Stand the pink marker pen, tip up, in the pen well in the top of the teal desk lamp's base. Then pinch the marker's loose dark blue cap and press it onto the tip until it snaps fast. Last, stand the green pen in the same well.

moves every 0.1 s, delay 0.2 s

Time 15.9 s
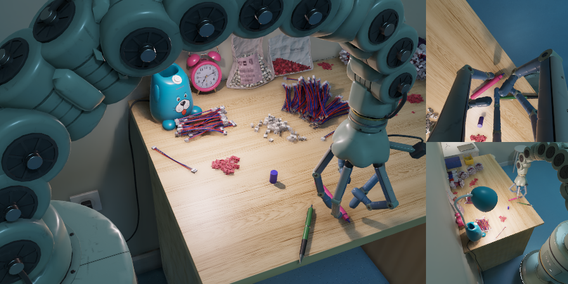C540 R560653387500600500405500470028t500480691i515495633m512516692r488516692l485495633e521544368

R500506499
R500506499
R500505500
R499503500
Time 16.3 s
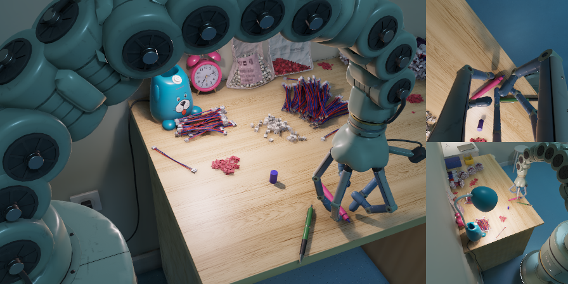C540 R560655386500600500405500470028t500480691i515495633m512516692r488516692l485495633e522546369

R499502500
hold
R500502500
hold
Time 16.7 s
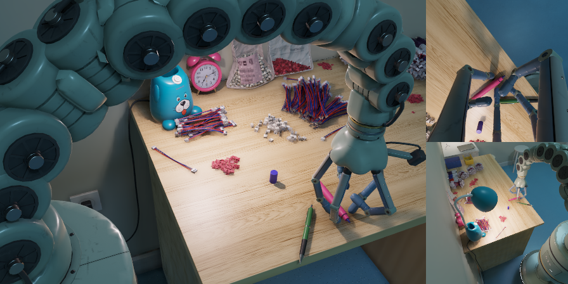C540 R560657386500600500405500470028t500480691i515495633m512516692r488516692l485495633e522546369

R500502500
R500500500
Rm501501500r499501500
hold
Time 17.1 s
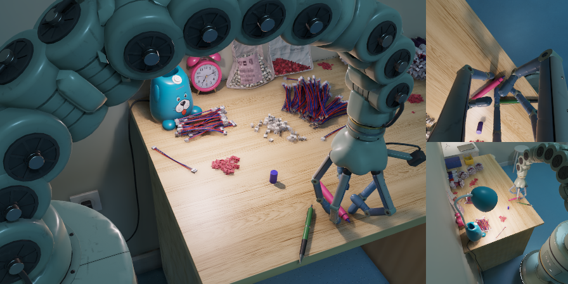C540 R560657386500600500404500470027t500480691i515495633m512516692r488516692l485495633e522547369

hold
hold
Rm500499500r500499500
hold
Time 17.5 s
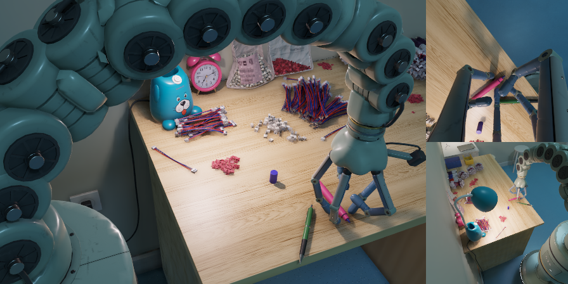C540 R560657386500600500405500470029t500480691i515495633m512517692r488517692l485495633e522547369

hold
hold
hold
Rt500509501m496494501r504494501
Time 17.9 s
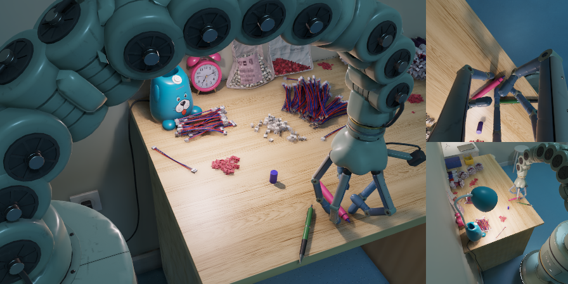C540 R560657386500600500405500470028t500480691i515495633m512516692r488516692l485495633e522547369

hold
R500500500t500511500m496494501r504494501
Rt500508499m496494501r504494501
Rt500513497m496494501
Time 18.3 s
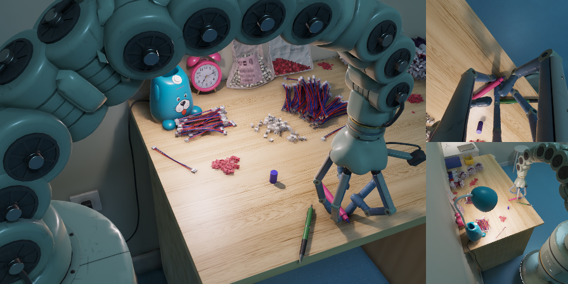C540 R560657386500600500404500470016t500487693i515495633m509512693r491512693l485495633e522547369

Rt500516495m494492499r506492499
Rt500520492m491488495
Rt500522490m490486494
hold
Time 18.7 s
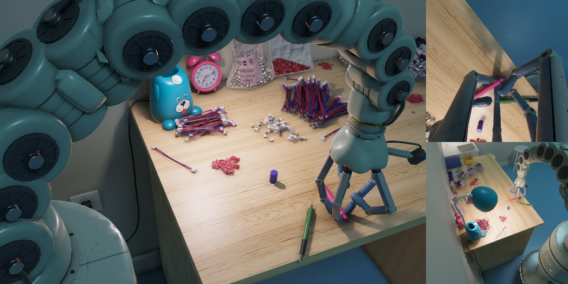C540 R560656386500600500404500470013t500490694i515495633m508511695r491512695l485495633e522546369

hold
R500500500
R499496500
R497489500499500499500
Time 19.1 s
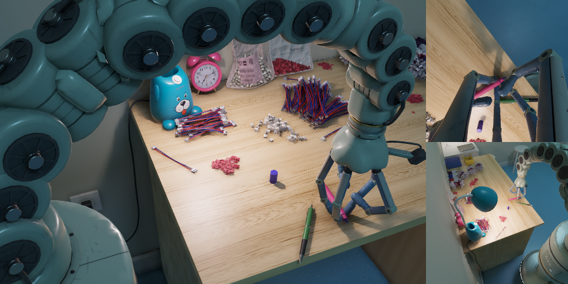C540 R560656386500600500405500470013t500492693i515495633m508512695r491512696l485495633e522546369

R492481500497499498500t500503498
R483473501494498494500t500504497
R473466501491496490500t500506496
R461464501487493487500t500513493r503494499
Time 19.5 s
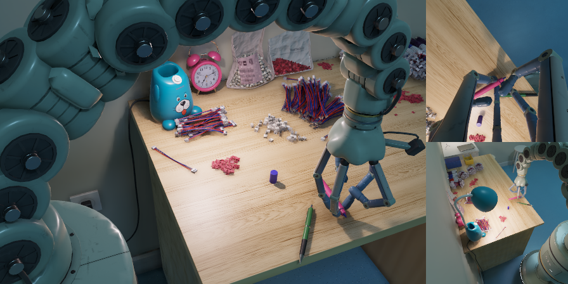C540 R558651386503600497405502469013t500489693i515495633m508511695r492511696l485495633e519542369

R453465502485491485500t500519492r502494499
R448467504485490482500t500520492m492487495r503493499
R446470506485488480500
R445473508485487480500
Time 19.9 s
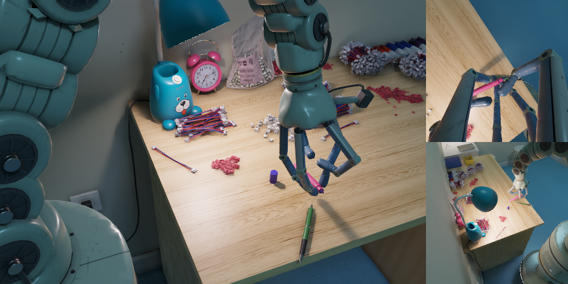C540 R542636386526595481411516458011t500490692i515495633m507510695r493510696l485495633e497525377

R446476511487486479500t500506500
R447481512488486480500t500508500
R450484514489485480500t500512499r505493498
R452489517490485480500t500517495r505493499
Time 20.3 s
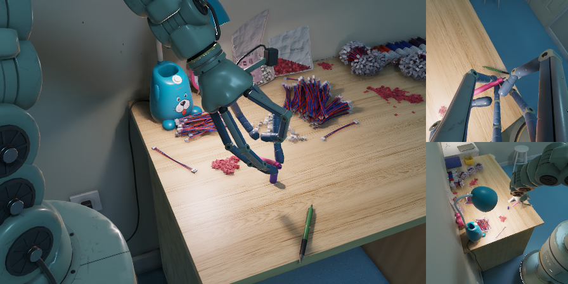C540 R522624388558577473429532438011t500488694i515495633m507509696r493510697l485495633e451523392

R453491520491485480500t500521490
R455493521492484480500t500518491r505492498
R456495523492484480500
R458497523492484479500
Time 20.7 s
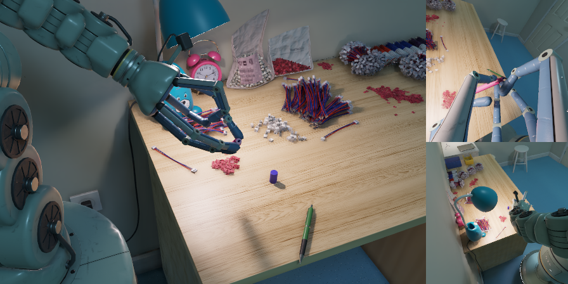C540 R505617394584552481456541420011t500490694i515495633m507510696r492510699l485495633e410538392

R461499524492484480500
R463499526492484480500
R466499528492484480500e470538491
R468501530493482480500
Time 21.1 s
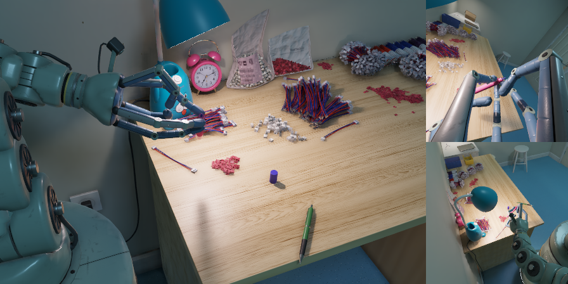C540 R489613405597522500490541409011t500490694i515495633m507510696r493510699l485495633e382560382

R472500532493482480500e482536495
R475498533493482480500e488534499
R477500536493481481500e493533503
R479498536493480481500e497533502
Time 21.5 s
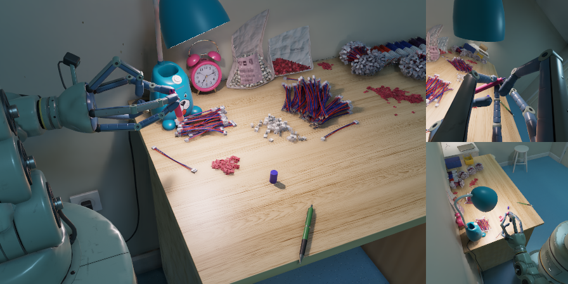C540 R476611419597494524525529408011t500490694i515495633m507510696r493510699l485495633e371577377

R482497538492480482500e502530502
R486495539493479483500e508529504
R489494540493478484500e513526505
R491492540493479486500e518522506
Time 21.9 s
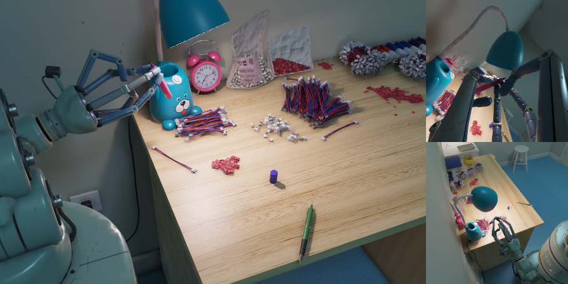C540 R467608436582474551555509417011t500490694i515495633m507510696r493510699l485495633e370590379

R495492539493480487500e522515509
R499494535494483490500e525509516
R502496530495487493500e526503523
R505497525497491496500e524499521
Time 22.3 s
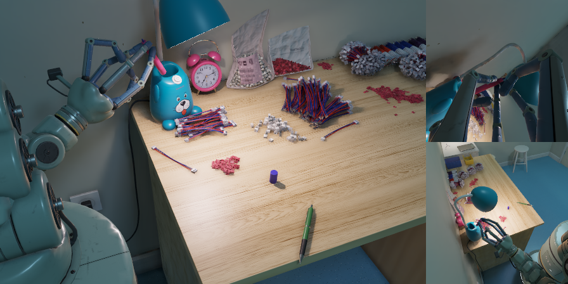C540 R462605454558466575576490436011t500490694i515495633m507510696r493510699l485495633e377599382

R507499519499495497500
R507500512500497498500
R505500506
R503499503
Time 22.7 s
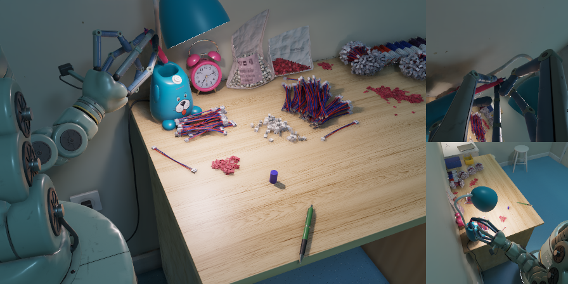C540 R463605464547466581582483445011t500490694i515495633m507510696r493510699l485495633e386599391

hold
hold
hold
R501500500
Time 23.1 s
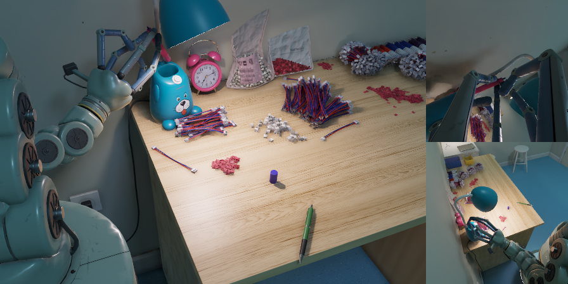C540 R464605466546466582583483446011t500490694i515495633m507510696r493510699l485495633e388599392

hold
R500500498
R500500496500501500500
R501502494500502501500
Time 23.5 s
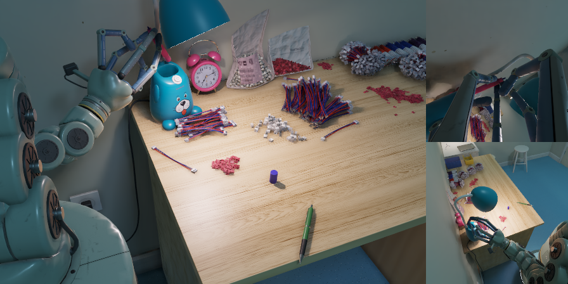C540 R464605465546466582582483446011t500490694i515495633m507510696r493510699l485495633e389599392

R501503492501502501500
R502506494500501501500
R505510498499500502500
R506514502499499502500
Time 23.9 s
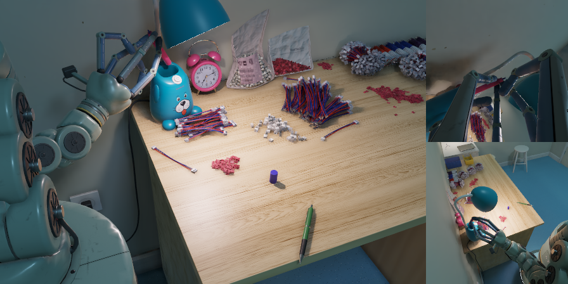C540 R464606463548466581582484444011t500490694i515495633m507510696r493510699l485495633e387600392

R506516504498498502500
R506517505497497502500
R505517504495497502500e509505504
R504517502495497502500e507504504
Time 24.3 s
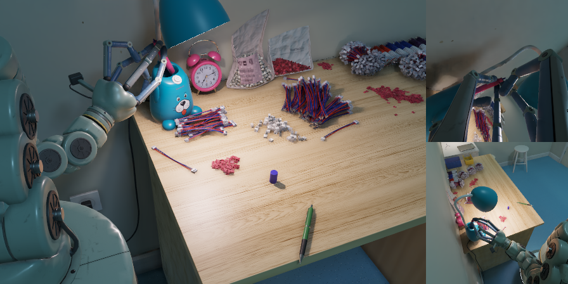C540 R467612464548469582583485446011t500490693i515495633m507510696r493510699l485495633e390602393

R501517501494497503500e504503503
R500516501494498503500e501502500
R498514500495498503500
R498511500496499502500
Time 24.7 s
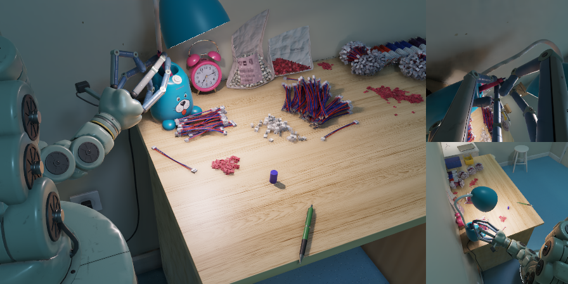C540 R468620465545477586586484451011t500490693i515495633m507510696r493510699l485495633e393604394

R498508500497499501500
R499504500498500501500
hold
hold
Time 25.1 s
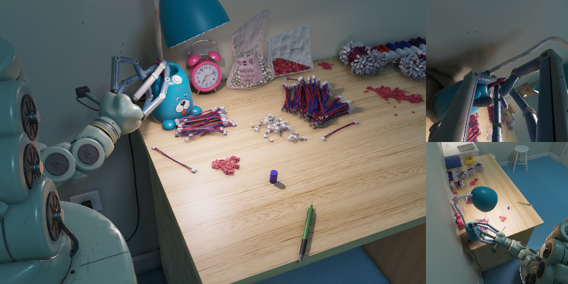C540 R467624465544482588587483453011t500490693i515495633m507510696r493510699l485495633e392605393

Rt500493498m505507500r497504499
Rm504506499r496506499
Rt500493498m504506499
Rt500489500m503504499r498503499
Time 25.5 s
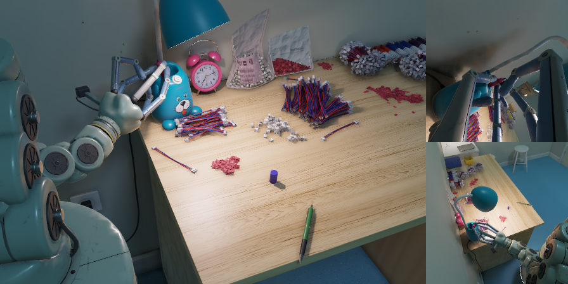C540 R467624465544483588587483453016t500487692i515495633m509512695r492512698l485495633e392605393

Rt500494500m501501498r498503498
Rt500498501m500500498r497504498
Rt500502500m500499498r498503498
Rt500502500r500501498
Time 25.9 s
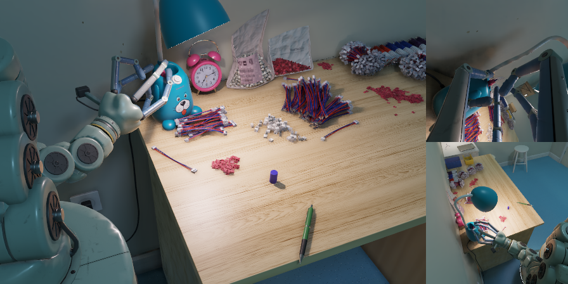C540 R467624465544483588587483453030t500477691i515495633m512517694r488517696l485495633e392605393

Rm500500499r501499497
Rt500501500r502498497
hold
hold
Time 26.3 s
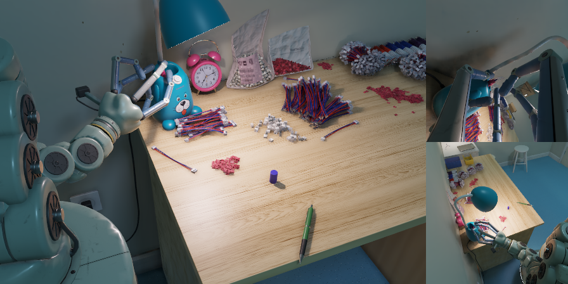C540 R467624465544483588587483453029t500479691i515495633m512516692r487517693l485495633e392605393

R499498499
R498496497
R498493492501501501500
R498490488502502503500
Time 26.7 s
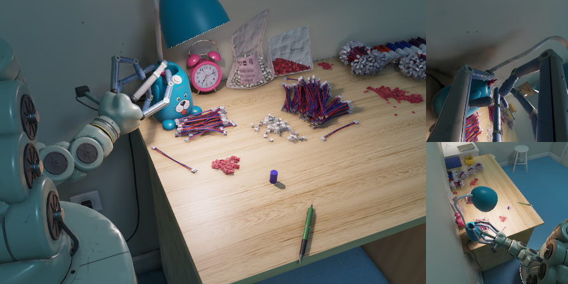C540 R467624464544483588587483453028t500480691i515495633m512516692r488516691l485495633e392605392

R501489483504506506500
R506490479506511509500
R511494475508515513500
R515497473509517517500
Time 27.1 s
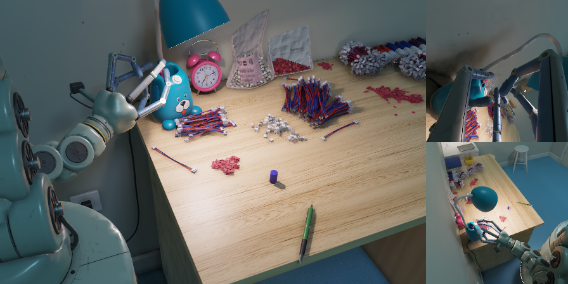C540 R467620459550483585585491448028t500480691i515495633m512516692r488516691l485495633e387604388

R516499473510519519500
R517500473511519520500
R517501474512519520500
R517501475512519521500
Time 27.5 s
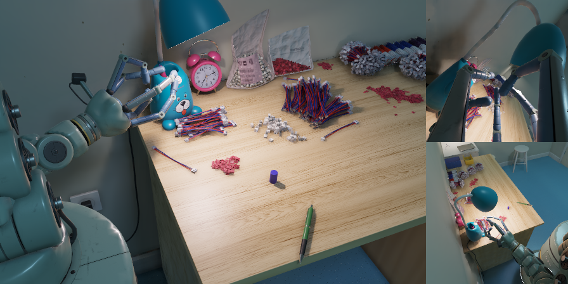C540 R475619447572487569570518430028t500480691i515495633m512516692r488516691l485495633e380595389

R516501477512518521500
R516500478512517521500
R517501478512517521500
R516501479512517521500e527448511
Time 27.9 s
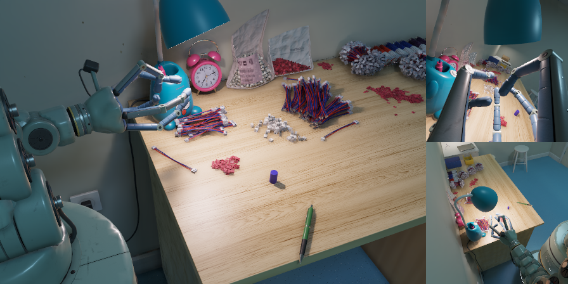C540 R483620435588502547541547422028t500480691i515495633m512516692r488516691l485495633e381579394

R516502481512516521500
R516503482512516521500
R516502483512516521500
R517502484511515521500
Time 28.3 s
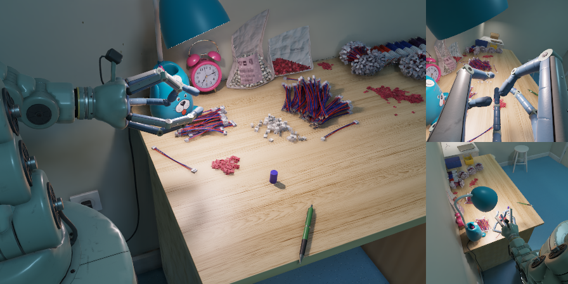C540 R490622426593524528505568427028t500480691i515495633m512516692r488516691l485495633e391559398

R517504485511515521500
R517504486511515521500
R517505487512515521500
R519505487512516521500
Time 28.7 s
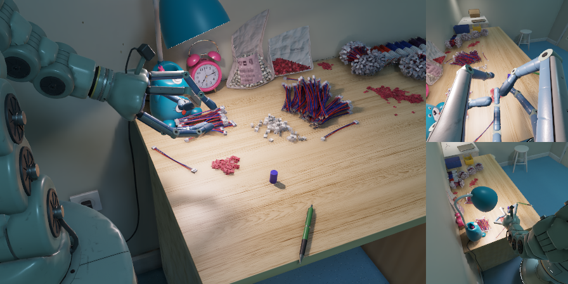C540 R496625418587548513468574442028t500480691i515495633m512516692r488516691l485495633e408541397

R519506489512516521500
R521506489512516521500
R522507490513515521500
R523508492513515521500
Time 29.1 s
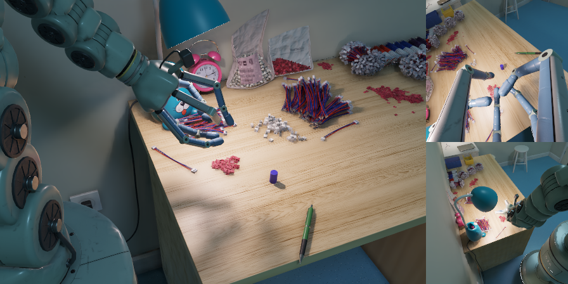C540 R503629413571571505435568465028t500480691i515495633m512516692r488516691l485495633e432527393

R524508493514516520500
R525508495515516520500
R527509495515516520500
R528509496516516519500
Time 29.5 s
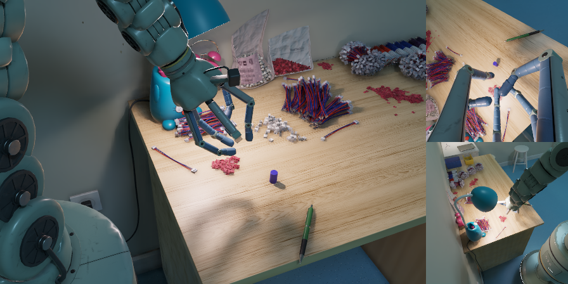C540 R512633410548588506413548495028t500480691i515495633m512516692r488516691l485495633e461519381

R530509498517516517500
R528511498516515516500
R526514499515513514500
R521517500513511511500
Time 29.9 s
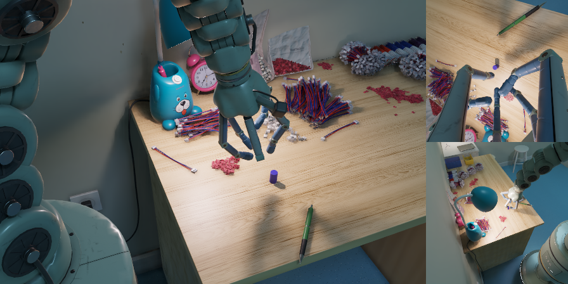C540 R522638409525595518405520524028t500480691i515495633m512516692r488516691l485495633e489524362

R515516501509508506500
R509515500505504503500
R503512500502501501500
R501508500
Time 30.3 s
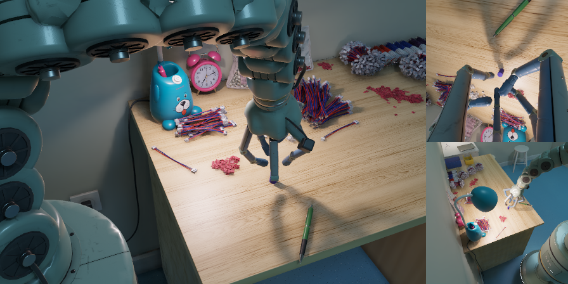C540 R530644409514594530408501540028t500480691i515495633m512516692r488516691l485495633e503536348

R499504500
hold
hold
R500500501
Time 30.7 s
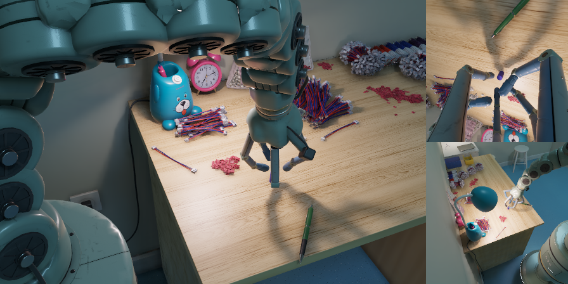C540 R530647409514594531408500540028t500480691i515495633m512516692r488516691l485495633e504539348

hold
hold
hold
R500503500500501500500
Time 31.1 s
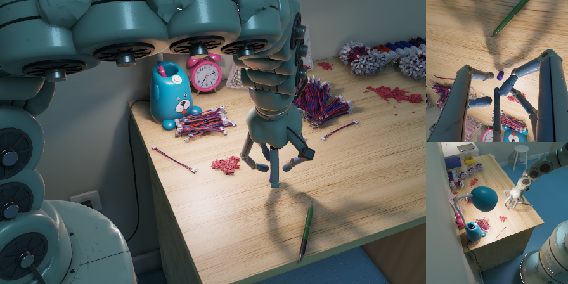C540 R530647410514594531408500540028t500480691i515495633m512516692r488516691l485495633e504539348

R499507500
R499511500
R499512500501500500500
R499511499
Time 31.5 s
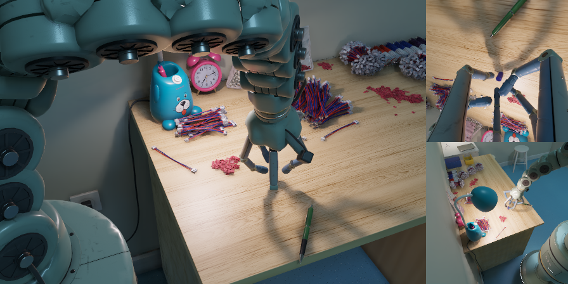C540 R530649410514594531409500540028t500480691i515495633m512516692r488516691l485495633e504540349

R500508499
R501505500
hold
hold
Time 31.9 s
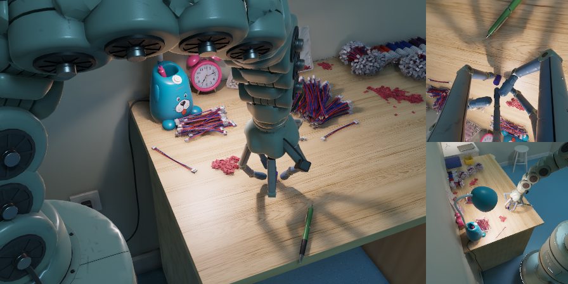C540 R529653410514594532409500541028t500480691i515495633m512516692r488516691l485495633e506542350

hold
R500500500t500509501m496494501r504494501
hold
Rt500511500m495493500r505493501
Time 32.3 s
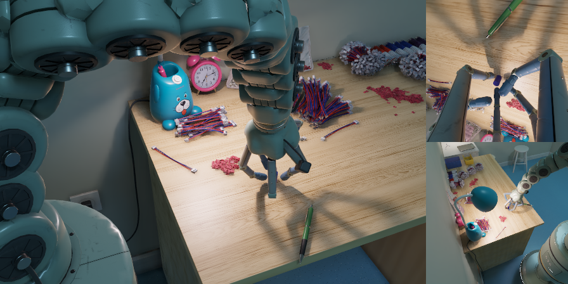C540 R529654410514594532409500541027t500480692i515495633m512516692r488516691l485495633e506542350

Rt500507499m495493499r505493499
Rt500510497m493490498r507490498
Rt500514495m493490497r508489496
Rt500518494m491488495r509487494
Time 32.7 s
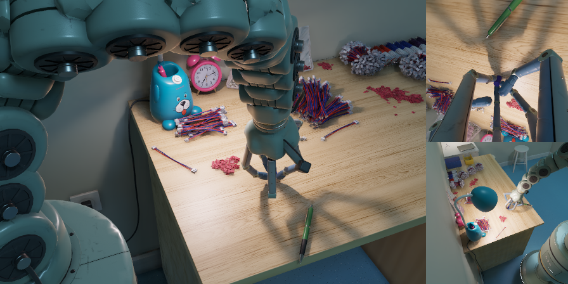C540 R529654410514594532409500541012t500489693i515495633m508510693r492510694l485495633e506542350

Rt500519493m490486493r510486493
Rt500521491
Rt500523489
hold
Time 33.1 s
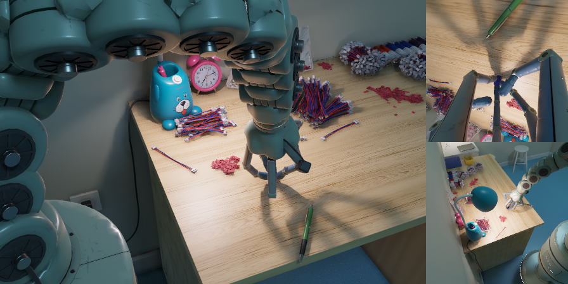C540 R529654410514594532409500541011t500490693i515495633m507510694r493510694l485495633e506542350

hold
R500498500
R499494500
R497487501500501500500
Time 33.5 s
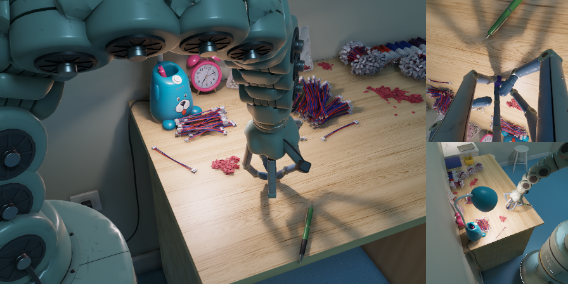C540 R529653409514594532409500541011t500491693i515495633m508511694r493510694l485495633e506542350

R493482501499501500500e491490494
R484477503498501501500e487484498
R474475504498502501500e481476504
R462477507497503500500e474472515
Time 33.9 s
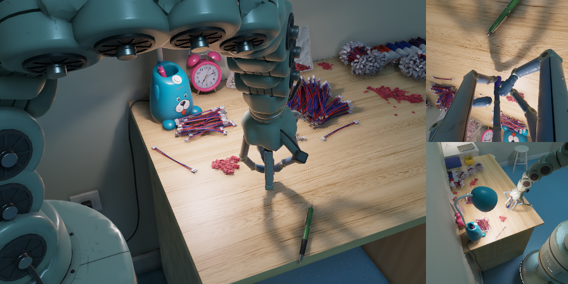C540 R527648410515594531409500541011t500491692i515495633m508511694r493510694l485495633e504539349

R452481509496503500500e467471523
R447485513497503499500e460472530
R444492514497503499500
R443496515497503499500
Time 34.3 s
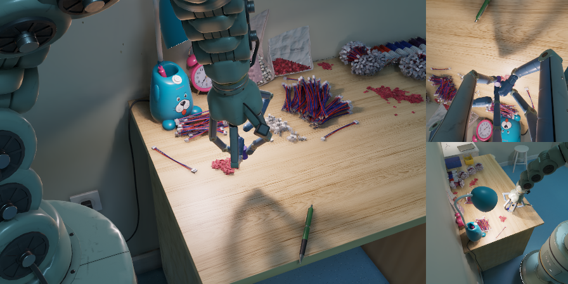C540 R511638413517595526411503546011t500491692i515495633m508511694r493510694l485495633e493527355

R442499517498503499500
R443501520499503498500
R445502522500503497500
R447501526502503496500
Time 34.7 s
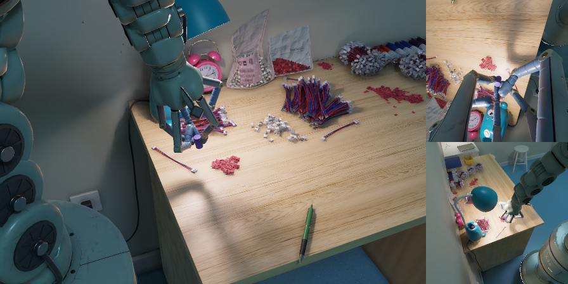C540 R488637419522595522414508550011t500491692i515495633m508511694r493510694l485495633e471518371

R449500529503503496500
R454496533505504496500
R461491537507505497500
R471483540509506497500
